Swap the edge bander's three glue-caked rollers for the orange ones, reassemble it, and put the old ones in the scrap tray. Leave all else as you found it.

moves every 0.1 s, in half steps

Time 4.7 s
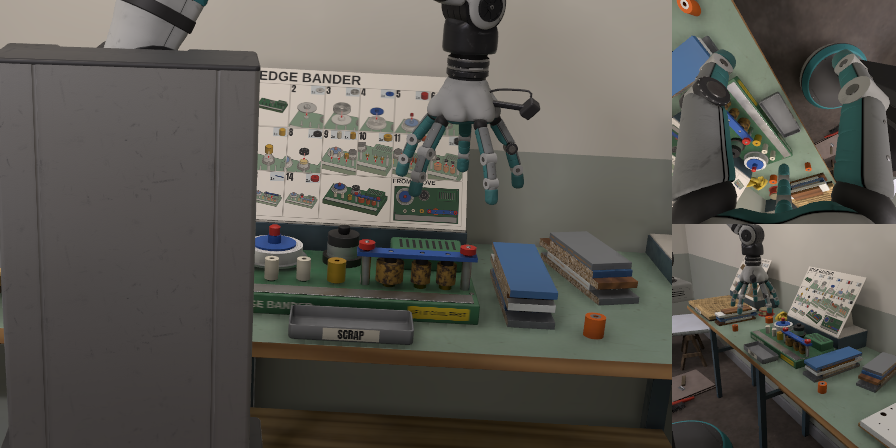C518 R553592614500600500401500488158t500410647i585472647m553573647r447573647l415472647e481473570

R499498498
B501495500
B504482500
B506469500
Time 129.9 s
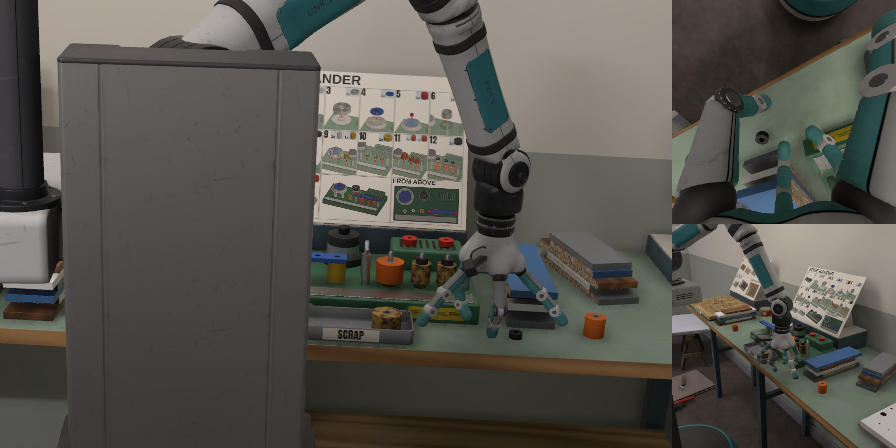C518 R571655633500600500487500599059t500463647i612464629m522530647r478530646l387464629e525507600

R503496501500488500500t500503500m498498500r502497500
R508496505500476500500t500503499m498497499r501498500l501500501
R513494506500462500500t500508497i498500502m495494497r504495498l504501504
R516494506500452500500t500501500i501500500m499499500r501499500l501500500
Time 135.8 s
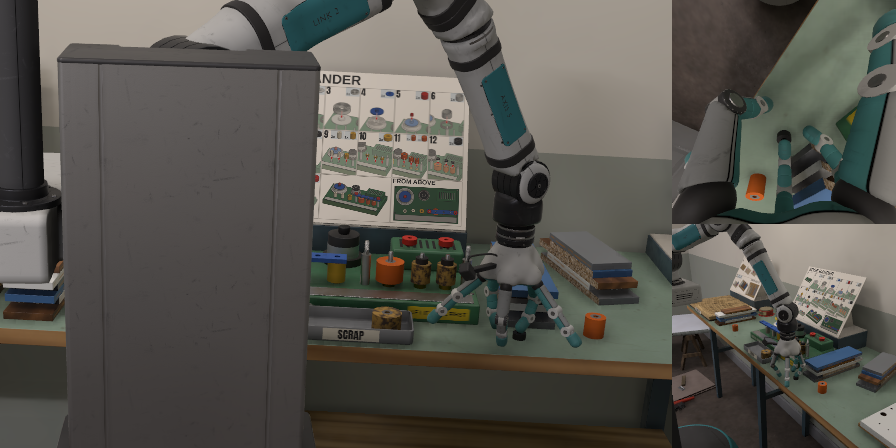C518 R579659633501600501530499595053t500466647i613464629m520528646r480529646l387463629e529513600

R476506475r499499501
R480506480r500498501
R486504485
R491498489r500497501
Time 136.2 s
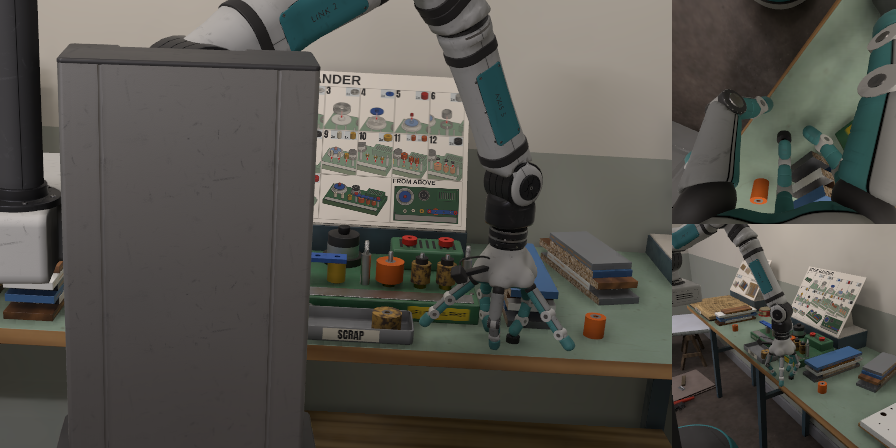C518 R576659630501600501530499595053t500466647i613464629m520528646r480529647l387463629e529511598

R495492496497498502500
R508484505498486501500r499497500
R520478513500476500500r500499499
R528480517500472500500r500501499
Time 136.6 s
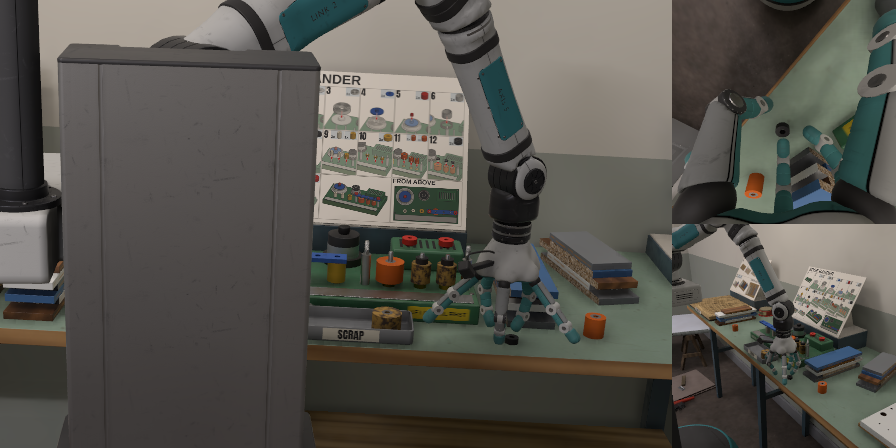C518 R578656631500600500521500598052t500466647i613464629m520528646r479526647l387463629e528510598

R529486519500472500500
R518492512500482500500
hold
R500498500500500500500
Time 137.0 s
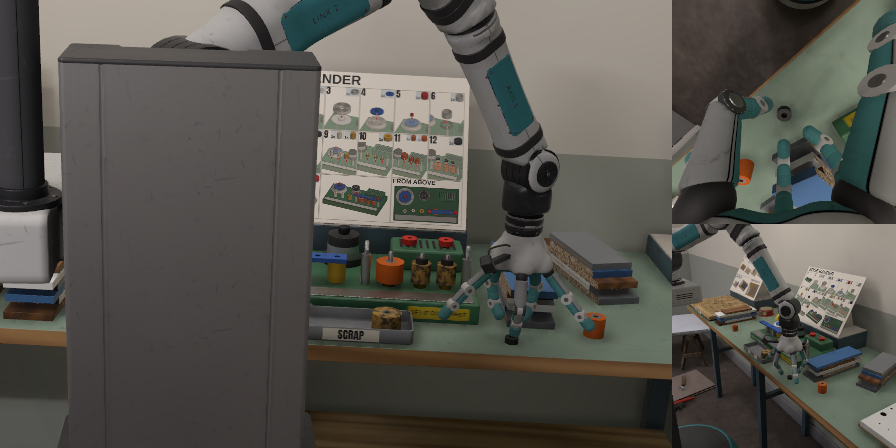C518 R582654634500600500507500600052t500466647i613464629m520528646r480527647l387463629e529512599

hold
hold
hold
R497512499t500504500m499498501r502497500
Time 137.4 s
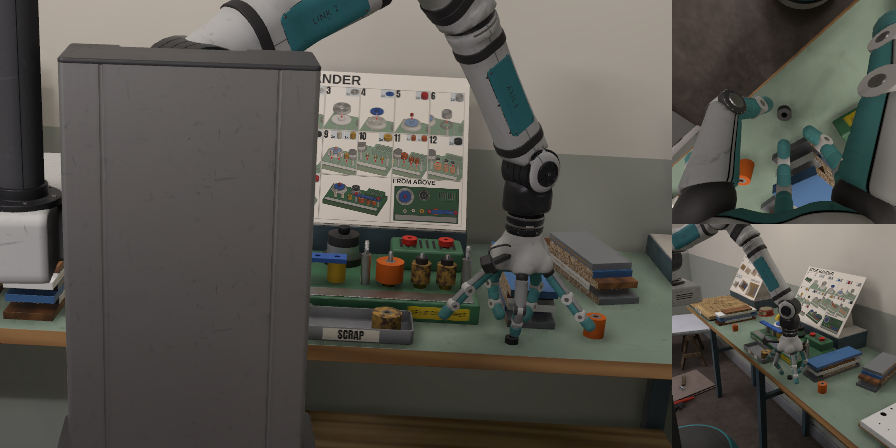C518 R583655634500600500508500600052t500466647i613464629m520528646r480528647l387463629e529512599

R500526500t500508500m497495501r505494500
R501532502t500511500m495492500r506492500
R500526500t500511500m493491500r507491500
R497516499t500511500m493490500r507490500
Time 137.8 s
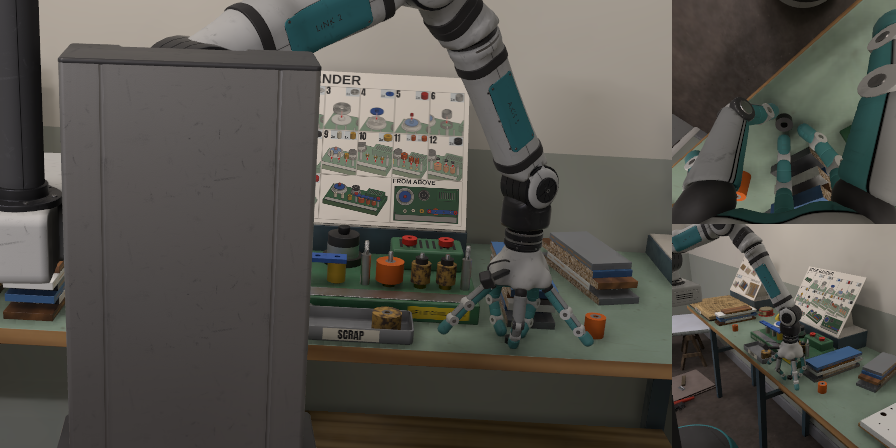C518 R583661635500600500508500600031t500478647i613464629m514520647r486519647l387463629e531517600

Rt500506500m493490500r507491500
R498502497t500506500m496495500r503495500
Rt500503499m498497499r502498499
Rt500506497i498500502m497497497r502497497l501501501
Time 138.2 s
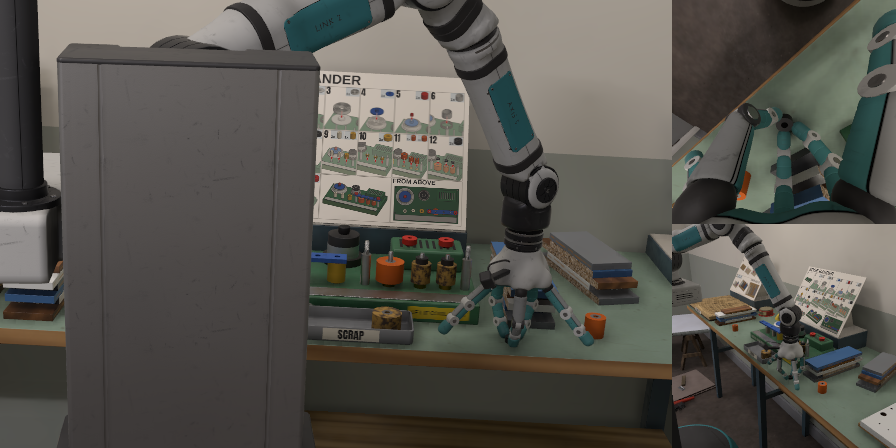C518 R583661635500600500508500600019t500483647i613464629m511515647r490514647l387463629e531517600

Rt500510494i496501504m495493495r505493495l504501504
R496500498t500512493i494502505m493491494r507491494l507502506
R496496498i494502505
R499492498i494502505l506502505
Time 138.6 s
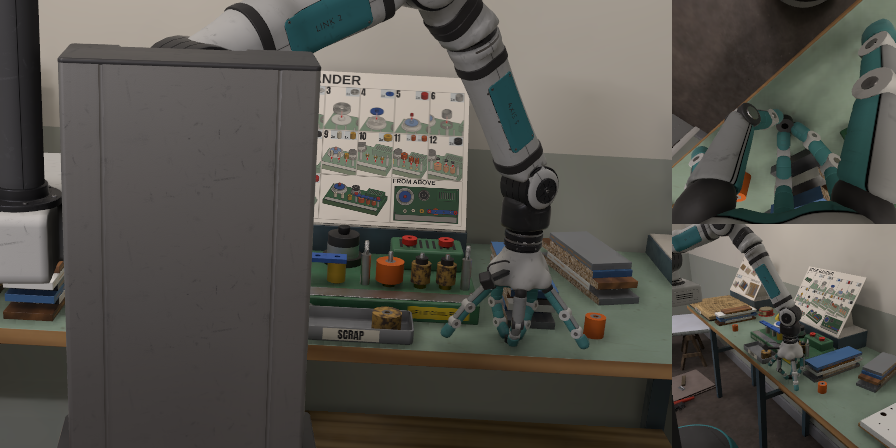C518 R583661634500600500508500600017t500484646i607465634m510514646r490513646l393465634e531517600

R497482499i494502505l506502505
R492460503i494502505l506502505
R484442508500498500500i494502504l506502504
R469434518i494502504l503501502
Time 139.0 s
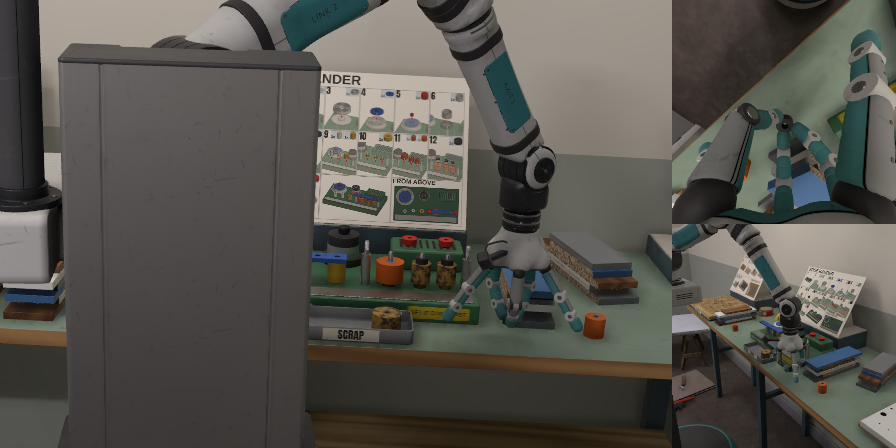C518 R581652636500600500507500600017t500484646i600468640m510514646r490513646l400467640e528511600

R451436532500498500500
R430446546500496500500i494502503r507493495l503501502
R413456557
R407462563500496500500
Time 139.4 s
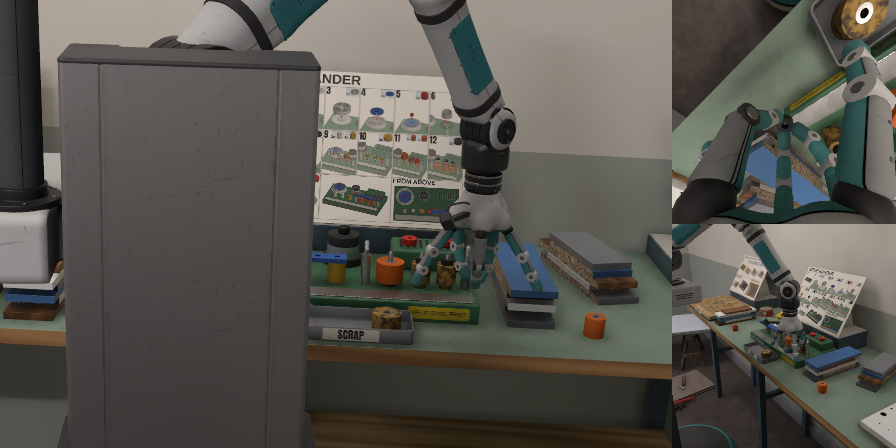C518 R567642645501600500505500600017t500485646i594469643m510514646r490513646l402468641e517500602

R406464564i495502502m494491494
R405466562501496502500
R406466561
R414474559501498502500
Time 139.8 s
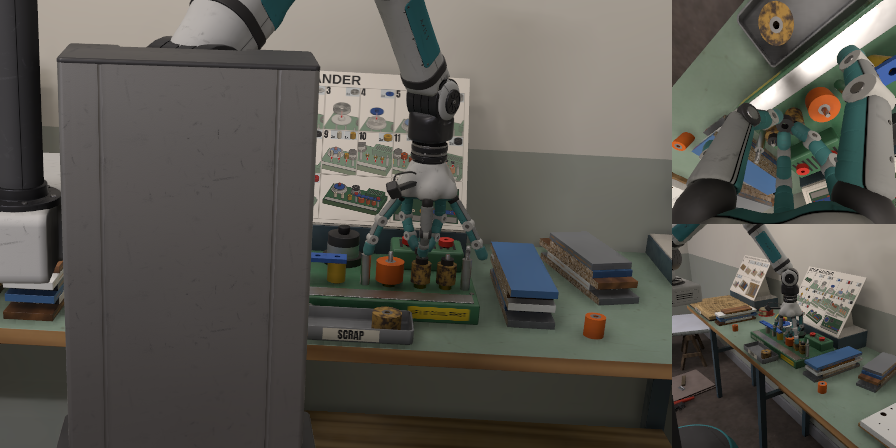C518 R546634660501600500502500600017t500484646i590471644m510514646r490513646l403468642e505494607

R423484550499498503500
R446498535
R470510520500498500500
R487512506
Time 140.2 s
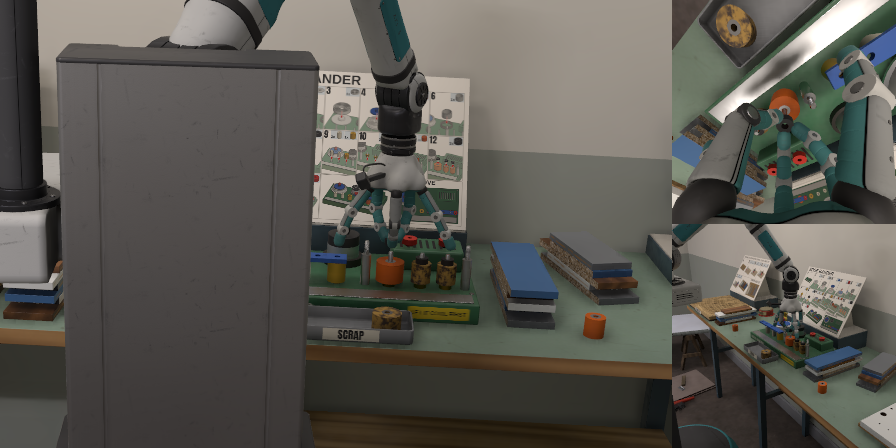C518 R533634669501600499501501600017t500484646i589471645m510514646r490513646l403468642e498494612

R497506499
R501502497
hold
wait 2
R501502497
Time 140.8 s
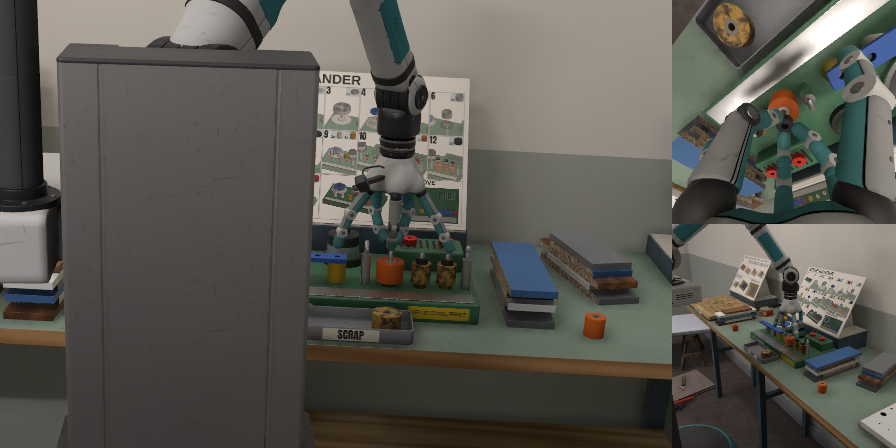C518 R533635669500600499501501600017t500484646i589471645m510514646r490513646l403468642e499495612

R501508494503500501500
R502512496
R501514497
R499508498
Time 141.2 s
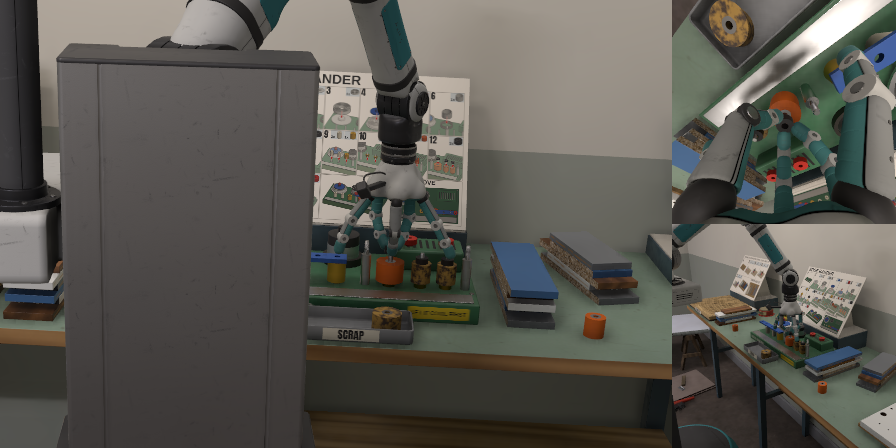C518 R534637668500600501501499600017t500484646i589471645m510514646r490513646l403468642e500496613

hold
hold
R498508497m493492495r508493495
R499518498
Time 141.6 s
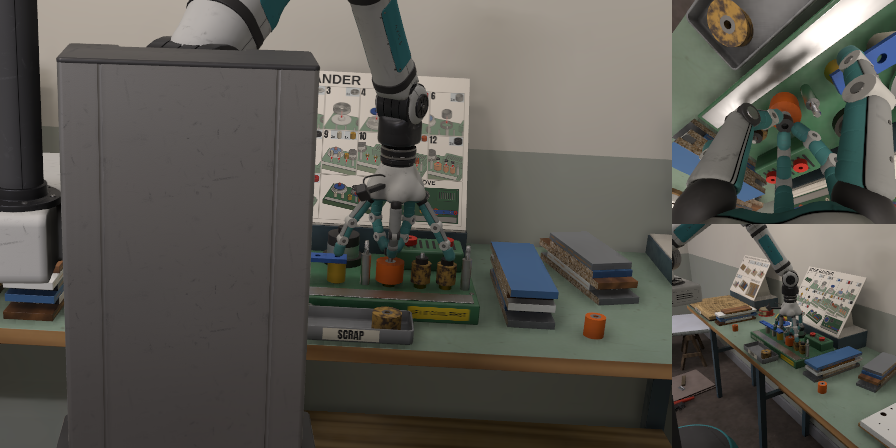C518 R534639668500600501501499600017t500485646i589471645m510514646r490513646l403468642e500497614

R499516498
R499508498
hold
hold
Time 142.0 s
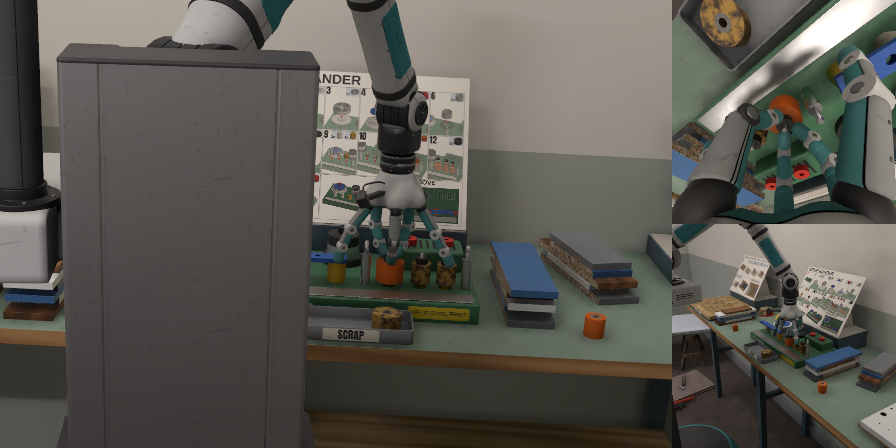C518 R534641668500600501501499600017t500485646i589471645m510514646r491513646l403468642e501498615

Rt500505497m496496497r504496497
Rt500499500m500499500r500499500
Rm500501500r500501500
Rm501501500r500501500
Rt500499500r500501500
R498498497t500498500i502499499m501501500r499502500l499500499
R499494498t500495500m503504500r497504500
